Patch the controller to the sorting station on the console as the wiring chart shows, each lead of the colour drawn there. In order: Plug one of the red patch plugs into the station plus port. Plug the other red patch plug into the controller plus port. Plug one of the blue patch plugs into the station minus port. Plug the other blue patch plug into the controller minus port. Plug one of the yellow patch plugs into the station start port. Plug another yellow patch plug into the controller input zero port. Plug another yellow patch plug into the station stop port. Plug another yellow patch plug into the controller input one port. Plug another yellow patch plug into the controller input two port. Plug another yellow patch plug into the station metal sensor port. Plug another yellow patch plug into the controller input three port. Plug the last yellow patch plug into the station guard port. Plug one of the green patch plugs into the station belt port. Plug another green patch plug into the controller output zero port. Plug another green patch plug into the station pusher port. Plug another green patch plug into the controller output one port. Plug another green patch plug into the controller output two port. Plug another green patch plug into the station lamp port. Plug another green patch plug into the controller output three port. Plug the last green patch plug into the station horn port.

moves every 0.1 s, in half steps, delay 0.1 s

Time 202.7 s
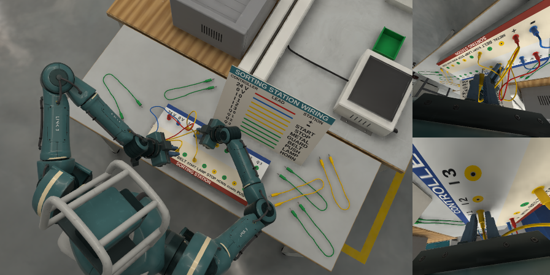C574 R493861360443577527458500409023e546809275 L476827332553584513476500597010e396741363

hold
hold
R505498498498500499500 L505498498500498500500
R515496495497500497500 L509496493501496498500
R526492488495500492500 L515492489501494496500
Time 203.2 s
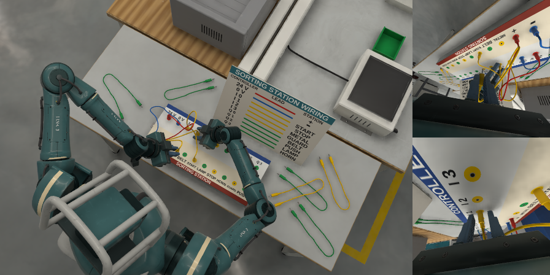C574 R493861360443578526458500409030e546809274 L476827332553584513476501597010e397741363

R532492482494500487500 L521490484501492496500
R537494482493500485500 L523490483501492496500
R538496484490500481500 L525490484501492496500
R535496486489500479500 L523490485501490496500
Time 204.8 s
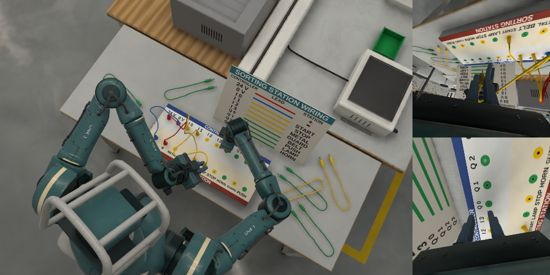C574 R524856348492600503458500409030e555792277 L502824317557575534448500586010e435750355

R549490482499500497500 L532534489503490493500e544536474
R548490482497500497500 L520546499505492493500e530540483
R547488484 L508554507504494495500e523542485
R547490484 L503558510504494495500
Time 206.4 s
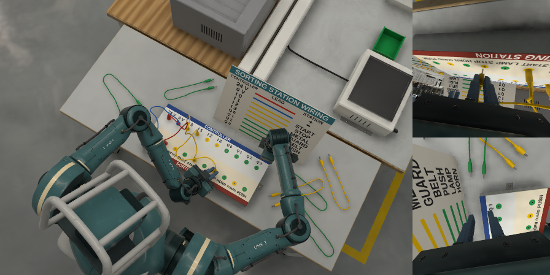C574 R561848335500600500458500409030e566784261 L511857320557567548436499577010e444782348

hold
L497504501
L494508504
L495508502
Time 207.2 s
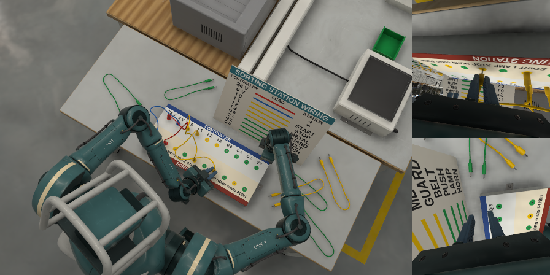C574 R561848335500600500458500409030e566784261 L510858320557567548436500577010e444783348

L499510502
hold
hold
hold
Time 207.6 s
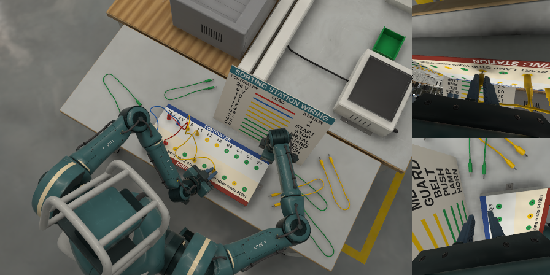C574 R561848335500600500458500409030e566784261 L510859320557567547436500577010e444784348

L499506502
L499508502e494516500
L499510504e489522502
L499514504e489522500
L499516504e494518500
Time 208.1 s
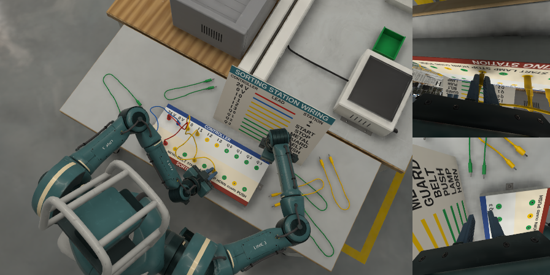C574 R561848335500600500458500409030e566784261 L510860320558566548436500577010e442787348

L499518504
L499518504
L499516504
hold
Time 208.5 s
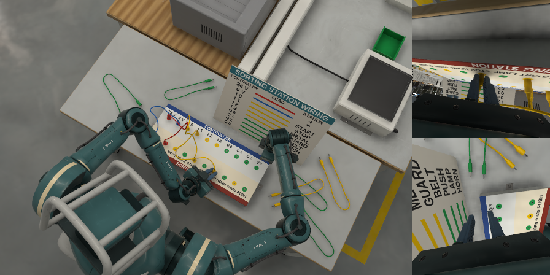C574 R561848335500600500458500409030e566784261 L510861320558566548436500577010e442789348

hold
L499512504
L499508504
L499502504
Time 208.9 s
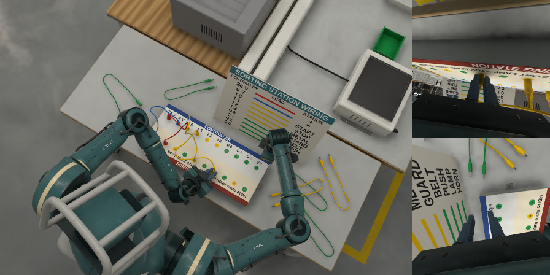C574 R561848335500600500458500409030e566784261 L510861320558566548436500577010e442789348

L497498503
hold
L497498503502498501500
hold
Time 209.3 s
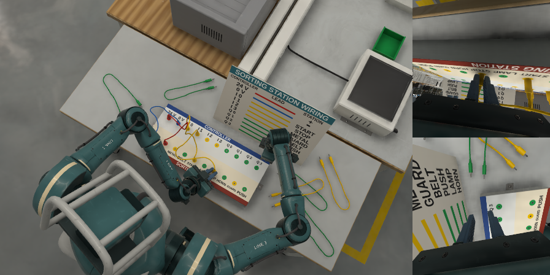C574 R561848335500600500458500409030e566784261 L510861320558567547437500577010e441789349

hold
L497498501502498501519
L497500501
hold
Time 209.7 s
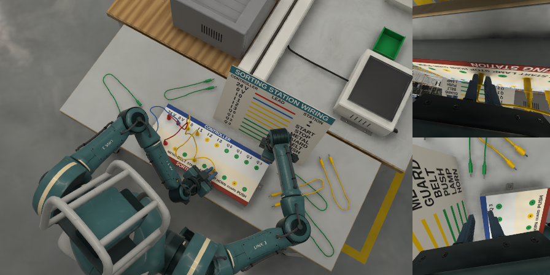C574 R561848335500600500458500409030e566784261 L510861321557566548436499577019e441789348

hold
hold
hold
L498496499
L495492496
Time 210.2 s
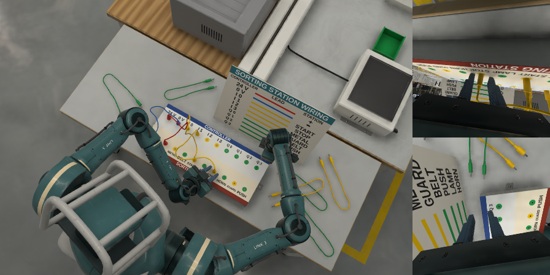C574 R561848335500600500458500409030e566784261 L510861320557566548436499577029e442789348

L488484491499500502504
L484476485499502502500
L483468483497506501497e499476508
L484464481497508503500e498468512
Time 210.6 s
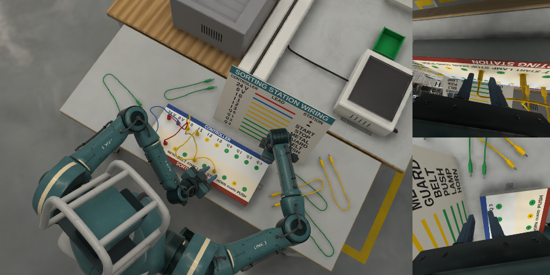C574 R561848335500600500458500409030e566784261 L508858318557567548436499577033e441788349

L487462482496512505500e492466514
L491462484495518507500e489464517
L494462483495520509500e488458519
L494462481493520508500e487458517
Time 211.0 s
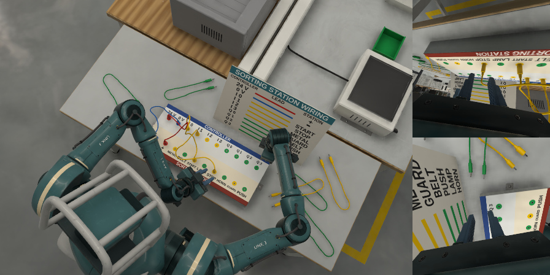C574 R561848335500600500458500409030e566784261 L505850315559570540444500583030e440780352

L494462483495520509500
R500502500 L493464485494520511500
L494466487495518509500
L496470488497516507500
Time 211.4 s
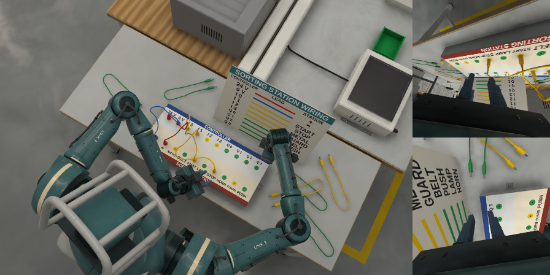C574 R561848335500600500458500409030e566784261 L503840310559577526459500591030e436769356

L497480492498512506500
L498486495499508504500
L499494497
hold
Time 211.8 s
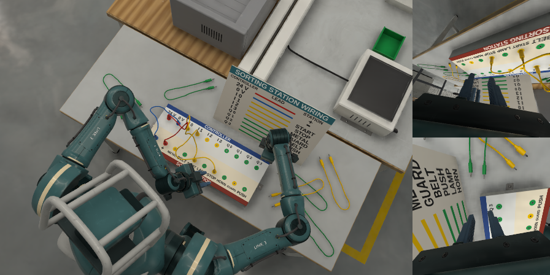C574 R561848335500600500458500409030e566784261 L503836309558579520466500594030e435765357

hold
L500500500 B500498500
B500493500
B500485500
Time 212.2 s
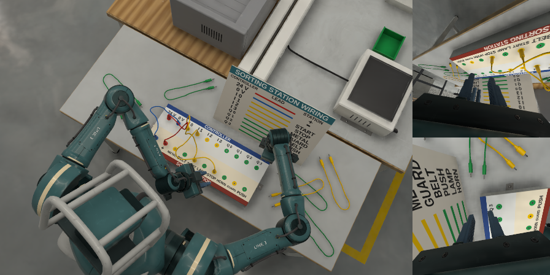C574 R562848335500600500458500409030e567784260 L503836308558579520466500594030e436765356

B500477500
B500471500
B500469500
B500470500
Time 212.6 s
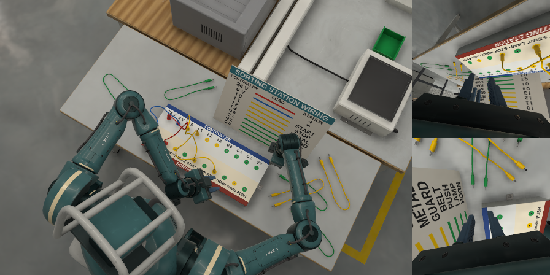C574 R571848330500600500458500409030e574784256 L512836303558579520466500594030e443765352

B501473500
B501478500
B500485500
B500493500
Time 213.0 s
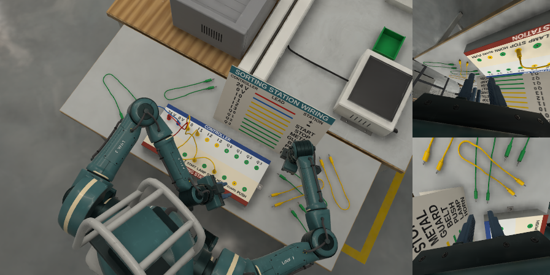C574 R581848325500600500458500409030e584784251 L522836298558579521466500594030e453765347

hold
hold
hold
hold
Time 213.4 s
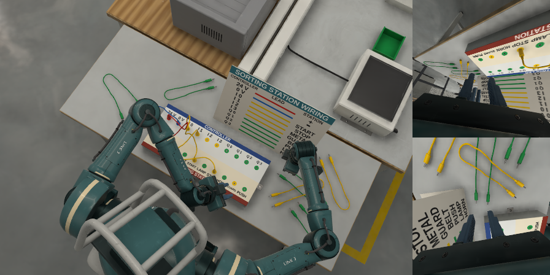C574 R581848325500600500458500409030e586784250 L523836298558579521466500594030e455765346

hold
hold
R500500496500504500504 L500500500500500500519
R501500492498510499500 L500500500
R501500485499518497500
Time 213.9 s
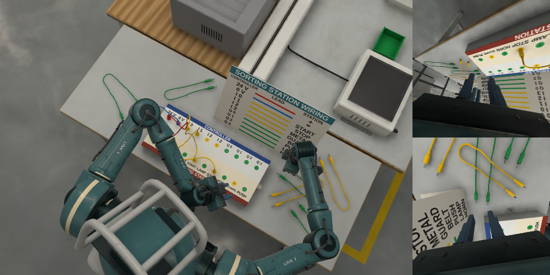C574 R581848324500600500457500410031e586784250 L523836298558579521466500594031e455765346

R501500481499524497497 L499500502
R501500475497530497500 L499500504
R502500473497534497500 L497500503
R502500471497536497500 L497498503500502500500
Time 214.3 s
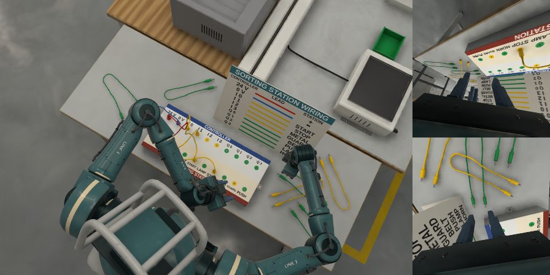C574 R582848319502600498439500421031e588784245 L522836298558579521466500594049e454765346

R501500470497536497500 L499498504
R501498470495536496500 L499498504
R501498470494536498500 L497500503
R500500472494536498500 L496498505
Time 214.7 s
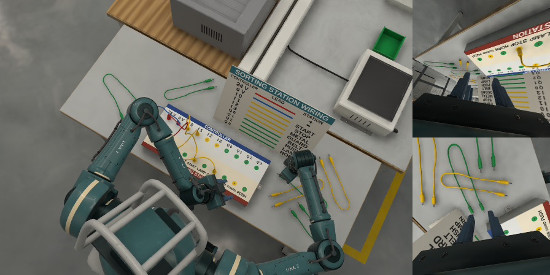C574 R582848314504600495422500438031e588784242 L522836299558579520467500594049e453765347

R499502474494536498500 L496498505501502498500
R500502477493536497500 L496498505
R501504479491534496500 L495498507
R501506481490534498500e500496504 L495498507500502500500
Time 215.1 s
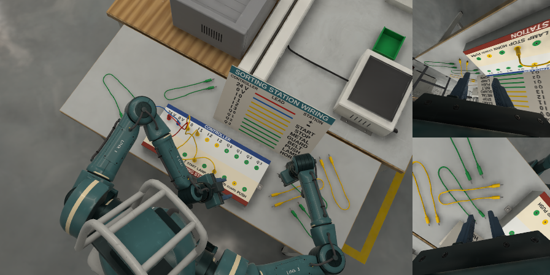C574 R582848308504599490408500461031e589784239 L521835300559578520468500595049e452765348

R500508483490534498500 L495498507
R502506484488534498500 L495498509
R500506483488534498500 L495498509501502498500
R500506483487536499500 L495498509
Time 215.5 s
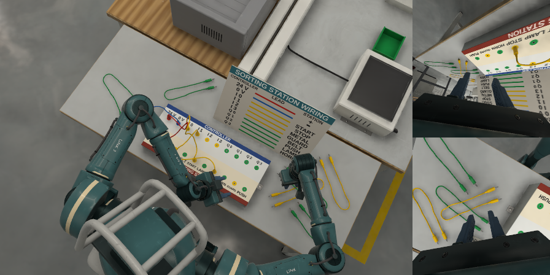C574 R583850305502598481401499486031e589784240 L520835301559578519469500595049e449764349

R498508482489534502500 L495496509500502500500
R498508482489534502500 L495496509
R499506480489534502500 L495498509500502500500
R498504482489534502500 L495498509
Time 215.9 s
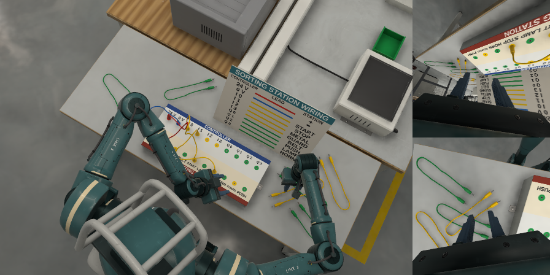C574 R583851301495596473401499513031e588786241 L519834303560578519470500595049e447763350

R497504484489534502500 L493498508
R497506484490534505500 L493498506501502498500
R497508484490534505500 L493498506
R497508484489534507500 L495496509
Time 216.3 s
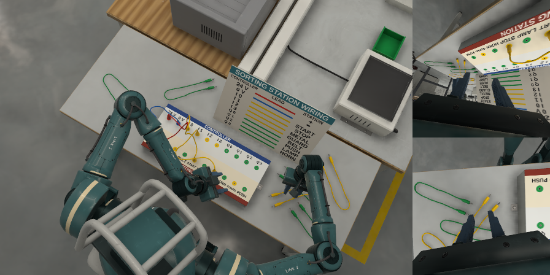C574 R582853297484593467409499541031e588788240 L517834305561577518472500596049e443762351

R496508488489534507500 L495496509500502500500
R493510489488530508500 L495498507e490488505
R491512490488528510500 L497498507
R490514492487526512500 L497498507
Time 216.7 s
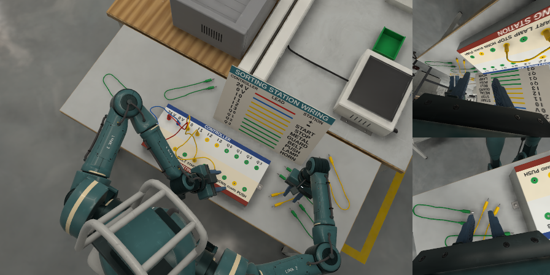C574 R582854294472589464420499560031e587789240 L516833306561577517473500596049e441761352

R490516492486526514500 L495498507500502500500
R489516494486526514500 L496498505
R489514494486526514500 L499498504
R489516494488526515500 L499500504
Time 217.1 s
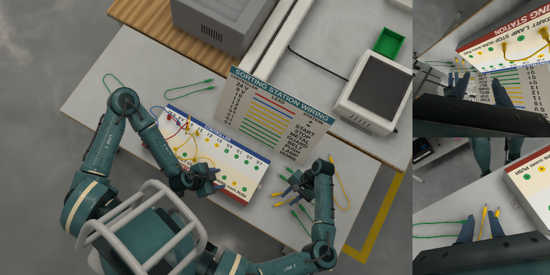C574 R580858293456582462434499575031e586793242 L515833308561577517474500596049e439760353

R489516494490526515500 L499500504501500498500
R489514494492526516500e495510502 L497498503
R489514496492526516500 L497498503498502499500
R491514496492524514500
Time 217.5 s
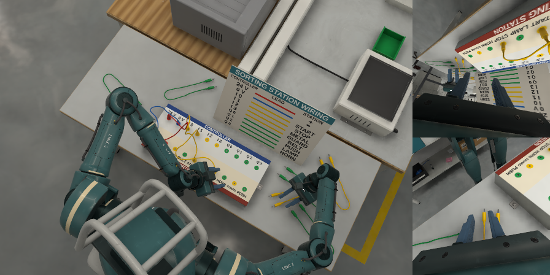C574 R577861291440573466450499587031e584796243 L515832309562577517474500597049e438760353

R491512496493520512500 L499500502500500500500
R494506498495514509500 L497500501
R496504499496508505500
R498502499499504502500
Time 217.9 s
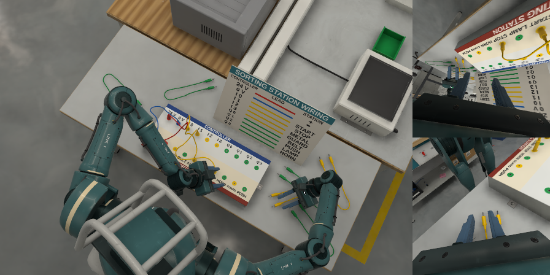C574 R576863290429565472464500593031e583799243 L514832309562577516474501597049e437760353

hold
hold
hold
R500516500
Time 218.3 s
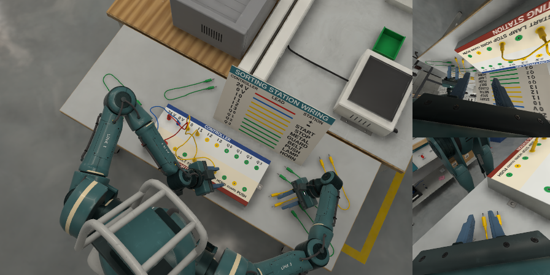C574 R575864290428564473465500594031e583799243 L514832309562577516474501597049e437760353

R498532499
R496544499
R496546499500502500500
R496538500
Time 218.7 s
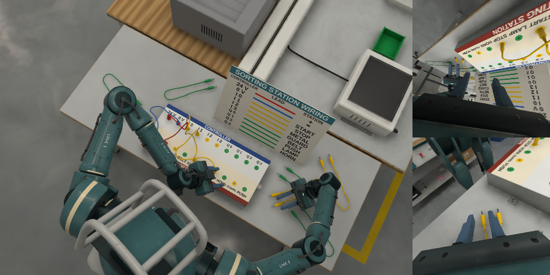C574 R575870290428564473465500594031e580802246 L514832309562577516474501597049e437760353

R497524501
hold
R500504500
hold
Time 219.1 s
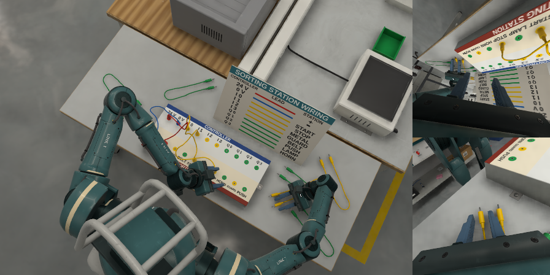C574 R575875290428564474466500594031e578804248 L514832309562577516474501597049e437760353

hold
R500500500500500500469
hold
hold
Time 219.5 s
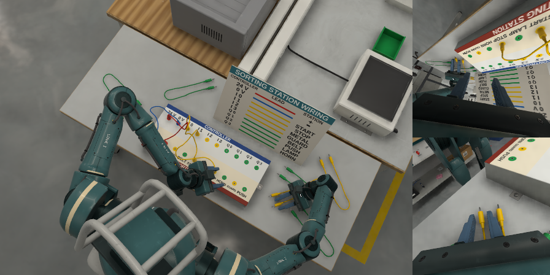C574 R575875290428564474466500594022e578804248 L514832309562577516474501597049e437760353

hold
hold
hold
hold
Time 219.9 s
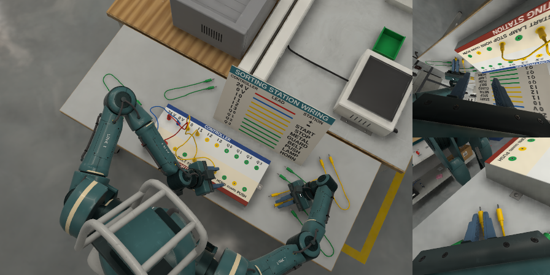C574 R575875290428564474466500594010e578804248 L514832309562577516474501597049e437760353

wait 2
R500496500
R500492500
R500486500501500498500
R503480499501498496500
R508470501502496494500
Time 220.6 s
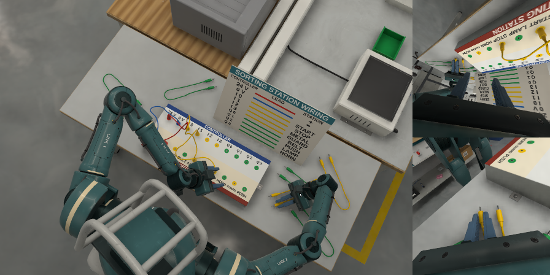C574 R575874290428565474466500594010e579803247 L514832309562577516474501597049e437760353

R512462502503494493500
R514456503506488489500
R518450503508484486500
R524448505508482484500e521460489
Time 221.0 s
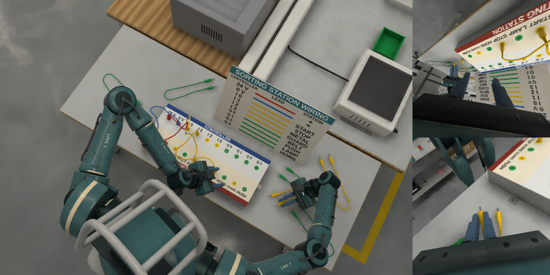C574 R577866291434570472461499592010e583799242 L514832309562577516474501597049e437760353

R528448506508478484500e519460494
R530446505508476484500
R532446501511476483500
R531444503513476483500
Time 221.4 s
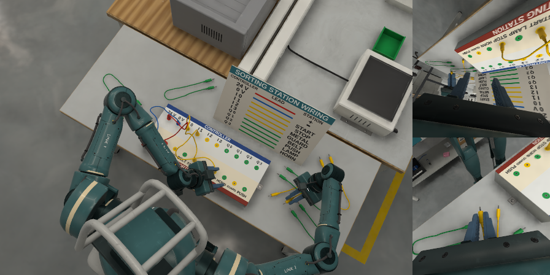C574 R582854292448579468447499585010e587791240 L514833309562577516474501597049e437760353

R530444505513476483500
R531446508513476483500
R529446509512474485500
R527446508514474486500
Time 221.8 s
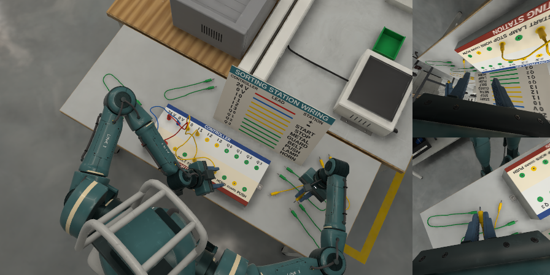C574 R589842293464588468432499574010e590784237 L514832309562577516474501597049e437760353

R523448507516474487500
R517450506515472489500
R515450506515472489500
R512452507517470489500
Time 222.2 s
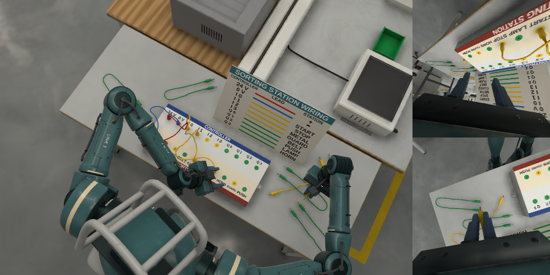C574 R594830294479594473419499558010e591779235 L514832309562577516474501597049e437760353

R511452506516470491500
R507452509515470493500e505474482
R507452509517470494500
R506452507517470494500
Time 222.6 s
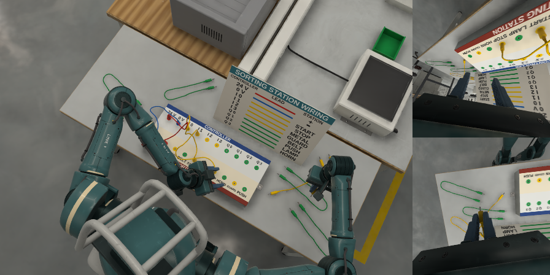C574 R596820296491598482408499538010e592774231 L514832309562577516474501597049e437760353

R507452505517470494500
R505450508519470496500
R507450509519470496500
R507450509520470499500
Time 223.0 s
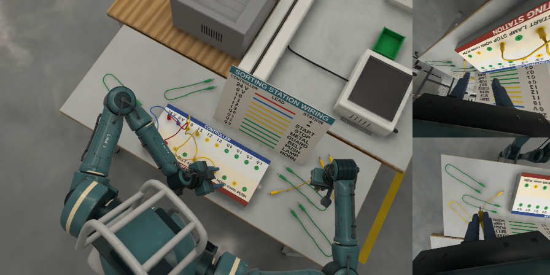C574 R597808298498600496401499513010e593769226 L514832309562577516474501597049e437760353

R505450508520470499500
R503450508519470501500
R503450510519470501500
R503452508516472502500
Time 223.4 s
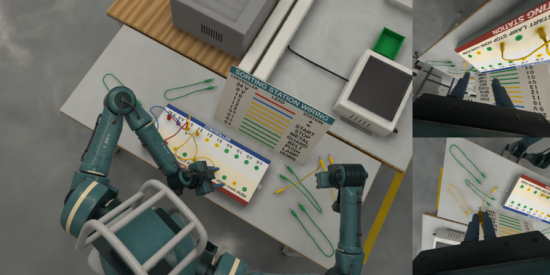C574 R598798299498600509400499492010e593768223 L514832309562577516474501597049e437760353

R502454505516472504500
R501456503514474503500
R499458502514476503500
R497460503511476504500
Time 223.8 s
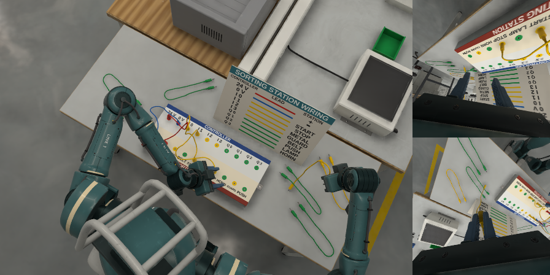C574 R599788300493598520404499472010e593766221 L514832309562577516474501597049e437760353

R496462500509476504500
R496464500509476504500
R496464500509478504500e499486502
R496462500509478505500
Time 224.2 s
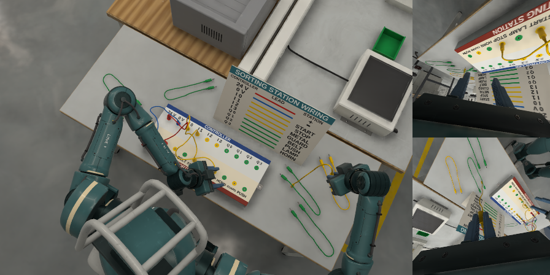C574 R598778300485595526412499453010e593763222 L514832309562577516474501597049e437760353

R496462499509476505500
R496462499507476505500
R496462499507478505500
R494460500508478507500
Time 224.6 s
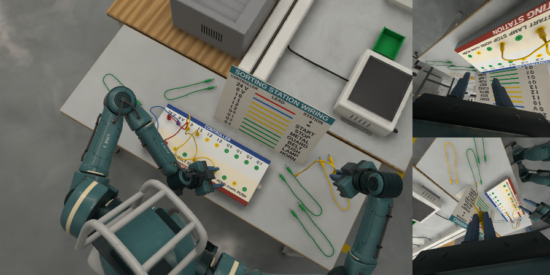C574 R597771300478593528420499439010e593762224 L514832309562577516474501597049e437760353

R494460498508478507500e499480513
R494462498506476507500e498474512
R494462498506478507500e496472509
R495464496506480507500e496474511
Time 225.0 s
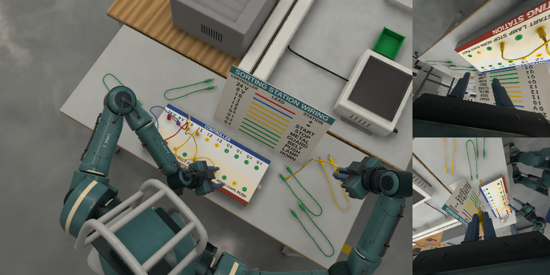C574 R596761300467590528434499425010e593756228 L514833309562577516474500597049e437760353

R497466497506480507500e496474511
R496474499505484504500e496476509
R498480499503488503500e495474502
R498486499503492503500e496480500
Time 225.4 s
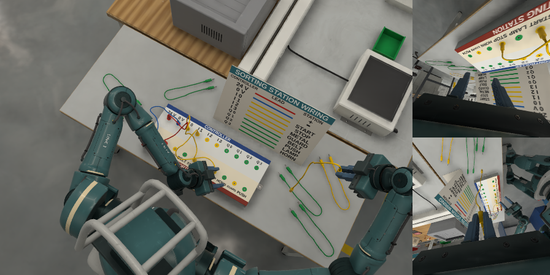C574 R595755299460588527444499417010e592752229 L514832309562577516474501597049e437760353

R500490500e497486501
R500494500500498500500e500494500
R500498500500498500500e500498500
hold
